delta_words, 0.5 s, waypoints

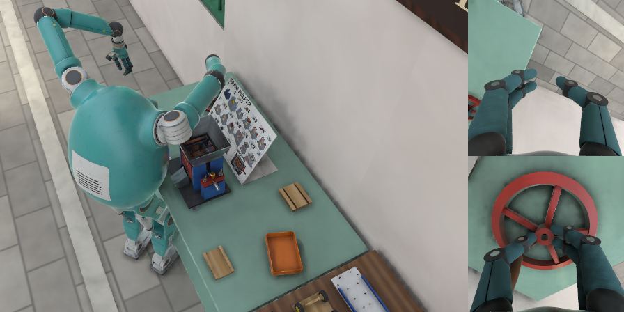R -51 1554 1666, 0 100 0, -98 0 22, 22, tips 0 -24 145, 12 15 147, -12 16 146. L -499 1409 1693, 0 100 0, -78 0 63, 30, tips 0 24 145, 12 -22 146, -12 -23 146. Base. Camera 1581, 3 77 63, 100 -4 0

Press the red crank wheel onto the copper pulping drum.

R right 2 up 17 tipaway 0 close 16t500529486i500476488m500478489 L right 0i500501500m500500500
